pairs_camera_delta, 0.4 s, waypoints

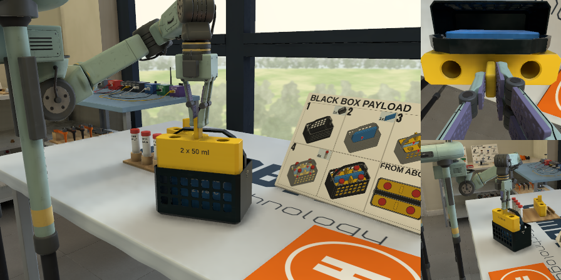R -29 -49 899, 1 97 25, 94 7 -32, 11. Base. Camera 414, -1 -97 -24

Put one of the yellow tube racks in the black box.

position x=+0 y=+49 z=+13 grip=-5 | base forward=+0 left=+0 turn_left=+0.0
